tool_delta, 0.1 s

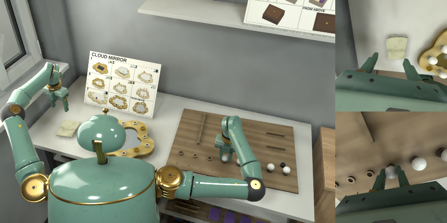R 293 1123 996, 0 100 0, 94 0 -33, 30. L -518 1022 1226, 1 100 0, 92 0 -40, 70. Base. Camera 1163, 1 65 76, 100 -2 0

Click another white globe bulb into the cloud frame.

R500500499500500500493 L500500500 B500500500
